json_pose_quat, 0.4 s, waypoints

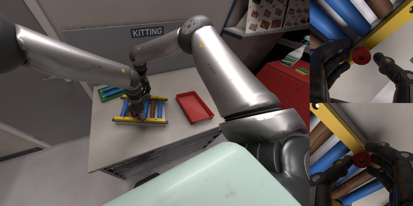R 658 -171 955, 0 0 -100, 47 -88 -1, 26, tips 0 -22 145, 23 14 146, 0 22 147, -23 14 145. L 483 -83 955, 0 0 -100, -96 -27 0, 38, tips 0 29 145, 23 -26 147, 0 -27 147, -23 -26 147. Base. Head -23 49. Camera 128 -32 1480, 60 -26 -75, -40 -92 0
{"right": {"position": [0.658, -0.171, 0.955], "rotation": [0.003, -0.970, -0.242, 0.001], "gripper": 0.026, "thumb": [0.000, -0.022, 0.145], "index": [0.023, 0.014, 0.146], "middle": [0.000, 0.022, 0.147], "ring": [-0.023, 0.014, 0.145]}, "left": {"position": [0.483, -0.083, 0.955], "rotation": [0.001, 0.797, -0.603, -0.002], "gripper": 0.038, "thumb": [0.000, 0.029, 0.145], "index": [0.023, -0.026, 0.147], "middle": [0.000, -0.027, 0.147], "ring": [-0.023, -0.026, 0.147]}, "base": [0.000, 0.000, 0.000], "head": [-0.408, 0.851]}

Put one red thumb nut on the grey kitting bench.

{"right": {"position": [0.658, -0.171, 0.954], "rotation": [0.004, -0.987, -0.160, 0.002], "gripper": 0.030, "thumb": [0.000, -0.023, 0.145], "index": [0.023, 0.017, 0.146], "middle": [0.000, 0.024, 0.147], "ring": [-0.023, 0.018, 0.146]}, "left": {"position": [0.483, -0.084, 0.954], "rotation": [0.002, 0.847, -0.532, -0.001], "gripper": 0.012, "thumb": [0.000, 0.021, 0.145], "index": [0.023, -0.020, 0.147], "middle": [0.000, -0.019, 0.147], "ring": [-0.023, -0.019, 0.147]}}
